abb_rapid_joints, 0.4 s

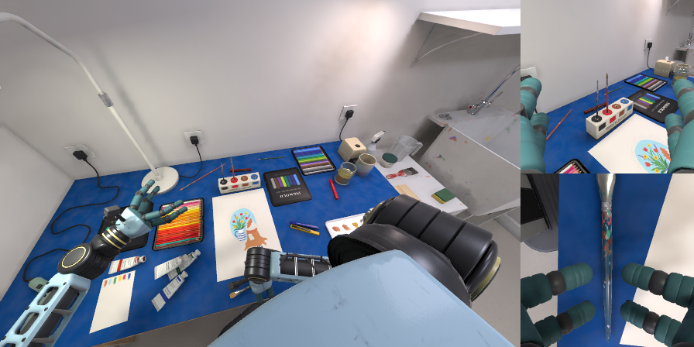R joints -16 26 -45 122 6 -92 62, 214 -105 20, 0 0 -100, 98 -20 0, 20, tips 19 -18 109, 19 18 109, -19 19 109, -19 -18 109. L joints 26 40 -46 94 142 -31 -8, 521 25 275, 38 -93 0, -93 -38 0, 112, tips 19 66 131, 19 -66 131, -19 -66 131, -19 66 131. Torso joints 763. Base. Head -34 49. Camera 117 -43 720, 54 -37 -75, -56 -83 0
T_ROB_R: MoveAbsJ [-16.3,26.3,-45.0,121.6,6.0,-91.5,62.2], vmax, fine, tool0;
T_ROB_R: g_MoveTo 20.2;
T_ROB_R: Set_thumb [18.6,-18.3,109.4];
T_ROB_R: Set_index [18.6,18.1,108.8];
T_ROB_R: Set_middle [-18.6,18.6,109.4];
T_ROB_R: Set_ring [-18.6,-18.2,109.3];
T_ROB_L: MoveAbsJ [25.6,39.7,-46.4,94.2,141.7,-31.0,-7.6], vmax, fine, tool0;
T_ROB_L: g_MoveTo 111.7;
T_ROB_L: Set_thumb [18.6,66.0,131.1];
T_ROB_L: Set_index [18.6,-66.1,131.0];
T_ROB_L: Set_middle [-18.6,-66.1,131.1];
T_ROB_L: Set_ring [-18.6,66.1,131.1];
Set_torso [762.6];
Set_base [0.0,0.0,0.0];
Set_head [-34.3,48.8];

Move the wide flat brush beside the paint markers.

T_ROB_R: MoveAbsJ [-16.2,26.0,-45.1,117.7,5.9,-87.9,61.8], vmax, fine, tool0;
T_ROB_R: Set_thumb [18.6,-18.6,109.6];
T_ROB_R: Set_index [18.6,18.4,109.0];
T_ROB_R: Set_middle [-18.6,18.5,109.5];
T_ROB_R: Set_ring [-18.6,-18.6,109.5];
Set_base [0.1,0.0,0.0];
